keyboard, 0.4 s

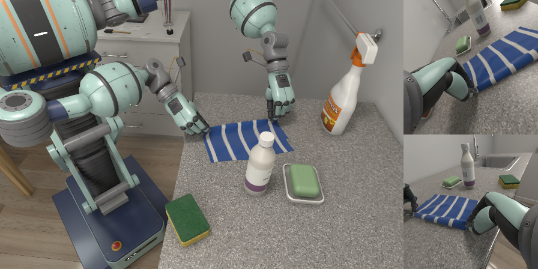R 13 507 553, 60 78 15, 25 0 -97, 0, tips 16 40 123, 17 55 124, 7 45 64, -10 42 57. L 217 509 602, 0 100 0, -23 0 97, 0, tips 17 -40 122, 17 -54 124, 6 -44 64, -10 -42 57. Camera 531, 0 70 72, 100 0 0

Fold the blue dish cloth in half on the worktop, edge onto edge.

R> d1 z11 thumb -1 -13 3 index -1 13 2 middle -1 0 5 ring 0 -1 5 L> z11 thumb -1 12 3 index -2 -12 3 middle 0 0 5 ring 0 1 7
